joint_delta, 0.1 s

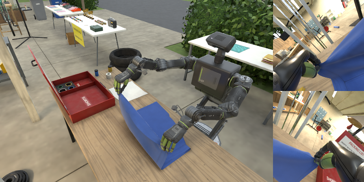R joints 96 15 -50 34 41 -64 16, 775 -235 269, 30 -2 -95, 95 -5 30, 0, tips 17 40 125, 22 54 127, 9 52 126, -13 47 121, -28 49 110. L joints 82 13 -46 40 37 -56 16, 786 182 158, 31 -2 -95, -95 5 -31, 0, tips 12 -51 119, 21 -57 126, 4 -59 126, -12 -50 122, -28 -52 109. Torso joints 299. Base. Camera 1242 499 890, -52 -63 -58, -77 64 0

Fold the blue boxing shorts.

R465548499626485467553500t504544473i496471485m496487493r500500500l500501500 L475526500569484492532500t508473483i498525488m501514493r500500500l500500500 B500500500
